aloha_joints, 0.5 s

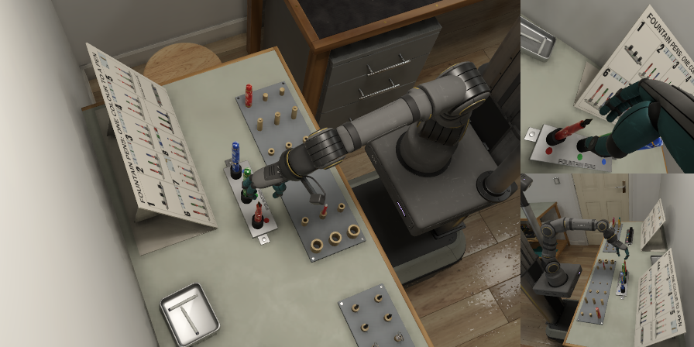R joints -46 14 -43 85 -10 53 34, 549 44 1023, 0 0 -100, 92 -39 0, 33, tips 13 17 105, 18 62 106, 3 62 105. Torso joints 435. Base. Camera 776 476 2148, -19 -39 -90, -92 38 3
[-0.810, 0.236, -0.744, 1.483, -0.179, 0.923, 0.592, 0.41, 0.013, 0.017, 0.105, 0.018, 0.062, 0.106, 0.003, 0.062, 0.105, 0.435, 0.000, 0.000, 0.000]

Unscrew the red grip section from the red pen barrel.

[-0.849, 0.406, -0.812, 1.377, -0.199, 1.036, 0.905, 0.41, 0.013, 0.016, 0.105, 0.017, 0.062, 0.106, 0.003, 0.062, 0.106, 0.435, 0.000, 0.000, 0.000]
